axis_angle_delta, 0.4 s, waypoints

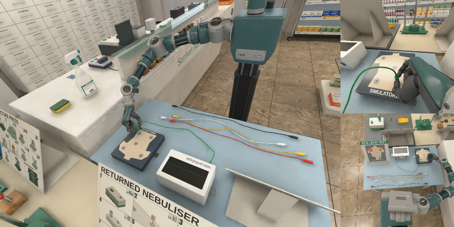R 583 -390 64, 5 63 -77, 100 -8 0, 0, tips 17 36 106, 18 59 108, 6 45 62, -10 43 56, -22 42 51. Base. Camera 965 116 669, -61 -45 -66, -51 85 -12

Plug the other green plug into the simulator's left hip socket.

position: 0.0 0.0 -0.8; rotation: 0.93 -0.38 0.02 2.1; gripper: 0.0; thumb: 0.1 0.8 -0.3; index: 0.1 -0.8 -0.4; middle: 0.0 0.0 0.1; ring: 0.0 0.0 0.0; little: 0.1 0.0 0.0
base: 0.0 0.0 0.0
